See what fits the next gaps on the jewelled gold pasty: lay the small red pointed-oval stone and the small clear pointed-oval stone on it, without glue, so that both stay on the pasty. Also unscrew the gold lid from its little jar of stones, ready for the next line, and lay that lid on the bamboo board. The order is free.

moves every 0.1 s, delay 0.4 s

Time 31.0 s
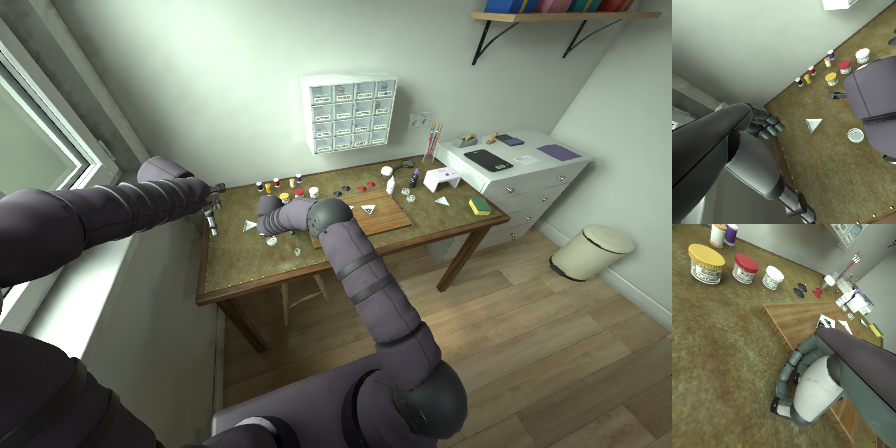C546 R459680421500600500568500574000t517533621i518547622m507535575r491532566l477532559e497581337 L405621380500600500530500405114t515524637i521391641m504391641r487390636l472389618e420535266

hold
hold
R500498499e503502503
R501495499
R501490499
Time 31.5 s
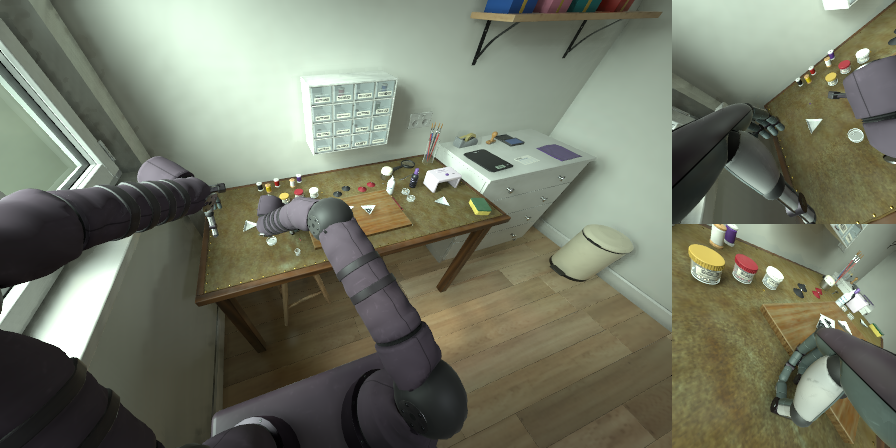C546 R459680421500600500568500574000t517533621i518547622m507536571r491534561l477534555e497581337 L405621380500600500530500405114t515524637i521391641m504391641r487390636l472389618e420535266

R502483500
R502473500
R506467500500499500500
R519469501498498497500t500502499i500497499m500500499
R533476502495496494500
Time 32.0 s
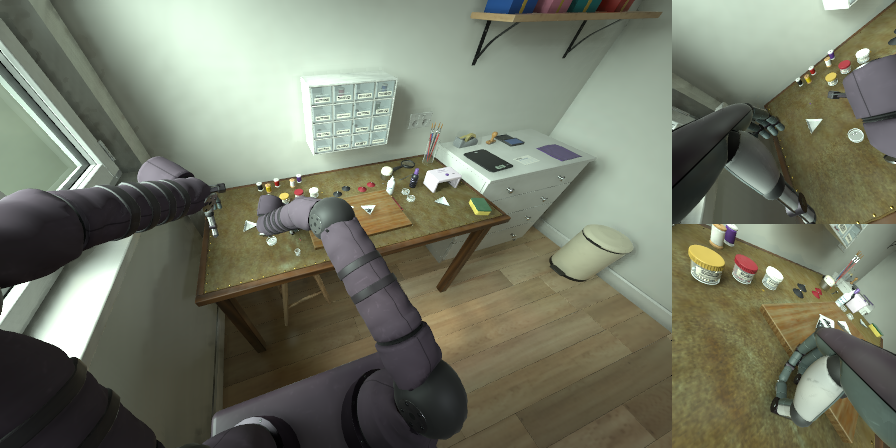C546 R459679421500600500568500574000t517533622i518547623m507536571r491534561l477534555e498580337 L405621380500600500530500405114t515524637i521391641m504391641r487390636l472389618e421535266

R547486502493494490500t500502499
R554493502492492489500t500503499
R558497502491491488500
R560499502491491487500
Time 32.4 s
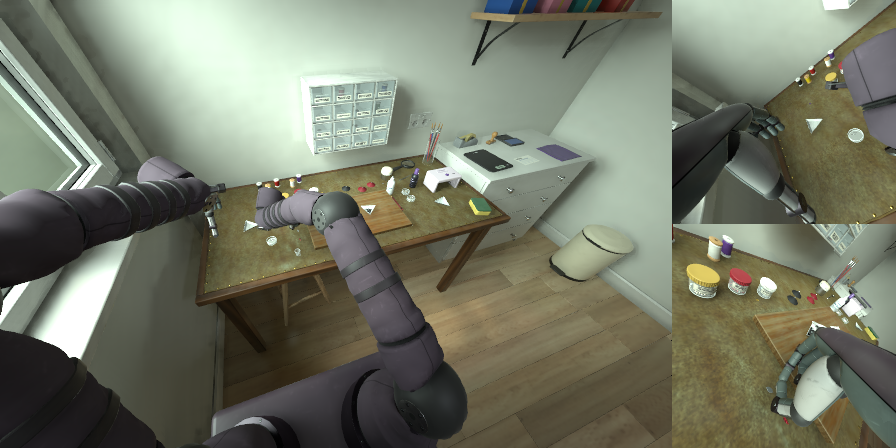C546 R460671421501600500567500574000t517534621i518546622m507536570r491534561l477534555e500575336 L405621380500600500530500405114t515524637i521391641m504391641r487390636l472389618e421535266

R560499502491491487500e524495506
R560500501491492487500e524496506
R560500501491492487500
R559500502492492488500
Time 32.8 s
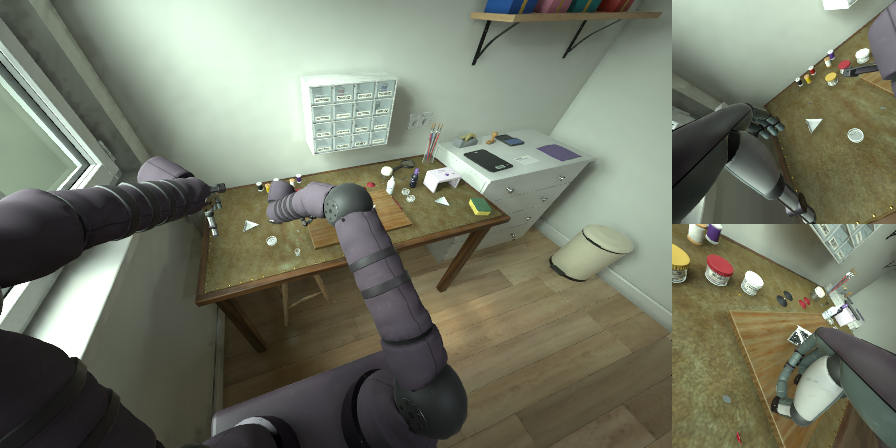C546 R479667421514599491560499580000t517534621i518546622m507536569r491534561l477534555e509570337 L405621380500600500530500405114t515524637i521391641m504391641r487390636l472389618e420535266

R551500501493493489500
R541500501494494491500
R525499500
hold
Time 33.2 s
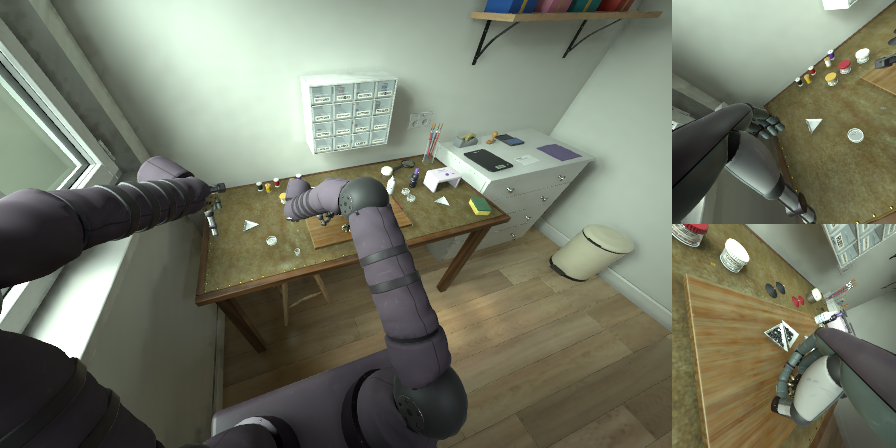C546 R496667422527595484553499585000t517534621i518546622m507536569r491534561l477534555e515568338 L405620380500600500530500405114t515524637i521391641m504391641r487390636l472389618e420535266

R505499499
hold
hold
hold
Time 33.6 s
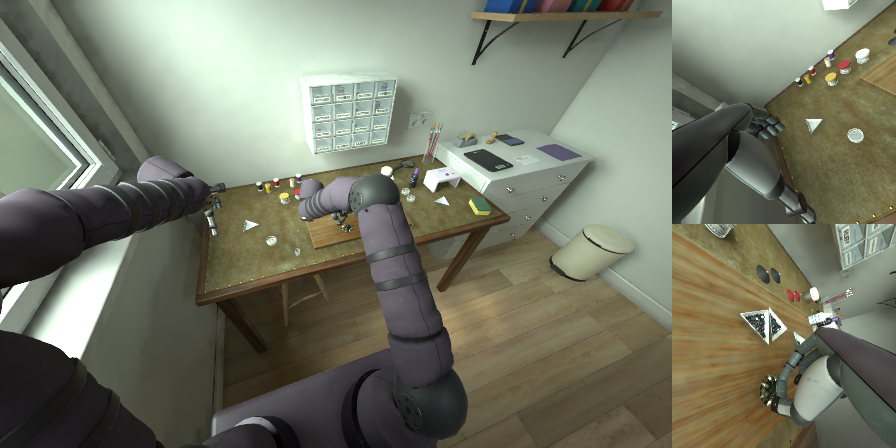C546 R511667422538590480547500588000t517534621i518546622m507536569r491534561l477534555e519567339 L405620380500600500530500405114t515524637i521391641m504391641r487390636l472389618e420535266

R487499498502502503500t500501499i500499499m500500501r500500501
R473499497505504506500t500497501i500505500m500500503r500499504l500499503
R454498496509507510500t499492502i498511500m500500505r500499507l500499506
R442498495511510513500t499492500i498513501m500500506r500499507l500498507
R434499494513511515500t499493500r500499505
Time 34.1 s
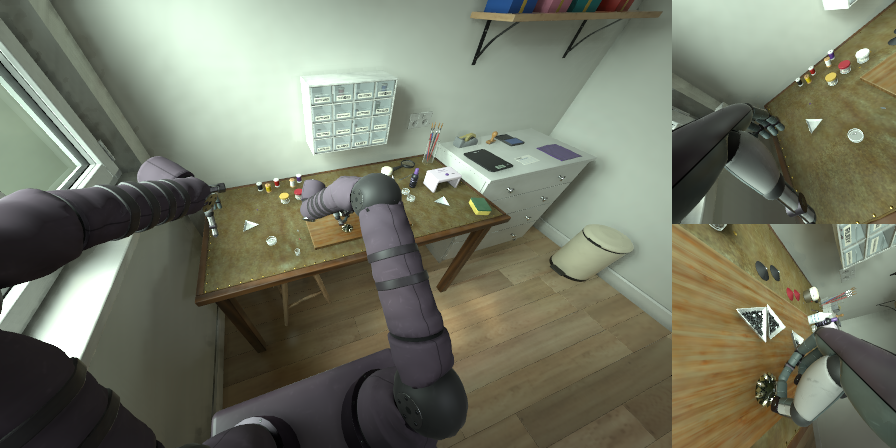C546 R511667422538590480547500588000t517534621i518546622m507536569r491534561l477534555e519567338 L405620380500600500530500405114t515524637i521391641m504391641r487390636l472389618e420535266

R431499494513512516500m500500503e476507496
R429499494513512516500m500500503
R430500494513512516500
R436506494511510513500
